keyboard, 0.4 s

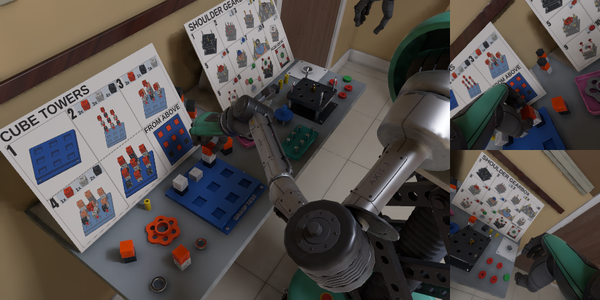R 415 485 987, -7 100 7, -74 -10 66, 40, tips 15 19 124, 21 74 125, 4 74 125, -12 75 122, -27 77 109. L -33 640 649, -10 99 8, 81 13 -58, 10, tips 15 -29 124, 15 -64 126, 6 -45 62, -10 -43 55, -22 -42 50. Camera 1519, 1 71 70, 100 -1 0

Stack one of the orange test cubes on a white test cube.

L> f1 z2 thumb -1 15 4 index -2 -16 4
